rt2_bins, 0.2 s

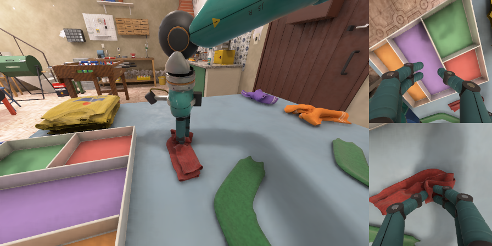R 498 -94 33, 16 -5 -99, 94 -30 16, 9, tips 0 -14 145, 12 12 146, -12 13 146. L 420 241 143, 0 0 -100, 87 -50 0, 27, tips 0 23 146, 12 -22 147, -12 -22 147. Base. Head -14 29. Camera 196 -23 243, 85 -22 -48, -25 -97 0

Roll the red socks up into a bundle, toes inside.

0 125 128 129 131 139 128 212 128 126 128 128 130 128 128 131 128 128 128 128 128 128 128 199 128 128 128 128 128 128 128 128 128 128 128 128 128 128
